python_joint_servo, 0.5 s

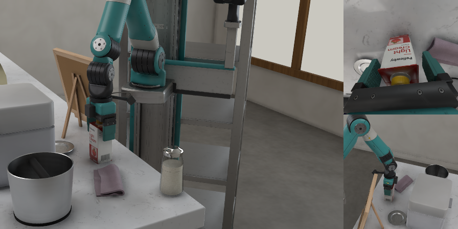R joints 8 29 128 0 24 31, 582 -153 1016, -1 0 -100, 64 77 0, 84. Torso joints 784. Camera 1817 310 1524, -93 -18 -32, -21 98 5
arm.servo_j([0.147, 0.499, 2.232, 0.002, 0.415, 0.542])
arm.gripper.move(0.084)
torso.move(0.784)

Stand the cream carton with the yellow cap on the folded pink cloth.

arm.servo_j([0.147, 0.501, 2.235, 0.002, 0.409, 0.541])
arm.gripper.move(0.054)
